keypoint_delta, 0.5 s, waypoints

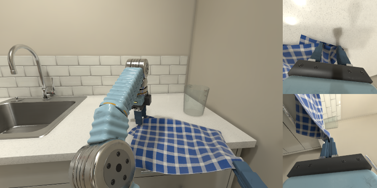R 232 249 219, 12 -9 99, -1 -100 -8, 3. L -2 259 488, 6 98 16, 31 -17 93, 46. Camera 1201, 0 29 96, 100 0 0

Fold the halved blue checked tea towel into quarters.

R500500500500496500500505500 L500503500487506463512492537
